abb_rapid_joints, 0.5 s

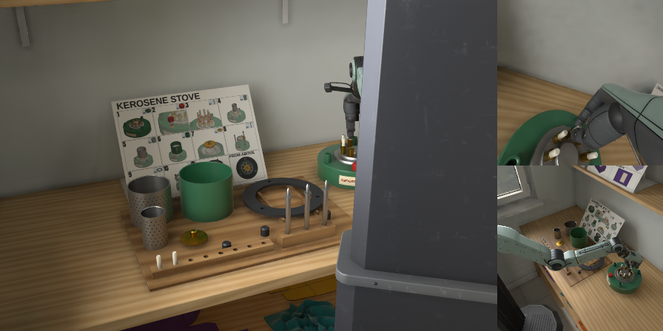R joints -13 39 64 -4 -65 7, 816 175 129, 2 0 -100, 99 12 2, 0, tips 20 44 149, 22 67 151, 8 54 76, -14 51 67. Torso joints 730. Base. Camera -787 89 721, 88 23 -41, 24 -97 -2
MoveAbsJ [-13.0,39.2,64.3,-4.2,-65.3,6.6], vmax, fine, tool0;
g_MoveTo 0.0;
Set_thumb [20.1,44.2,148.7];
Set_index [21.6,67.5,150.5];
Set_middle [8.1,54.4,75.9];
Set_ring [-13.6,51.5,67.5];
Set_torso [730.0];
Set_base [0.0,0.0,0.0];

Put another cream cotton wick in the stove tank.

MoveAbsJ [-13.0,38.9,63.7,-4.2,-64.3,6.8], vmax, fine, tool0;
Set_thumb [22.4,55.3,145.5];
Set_index [23.6,56.7,147.4];
Set_middle [8.1,54.0,76.1];
Set_ring [-13.5,50.6,68.0];
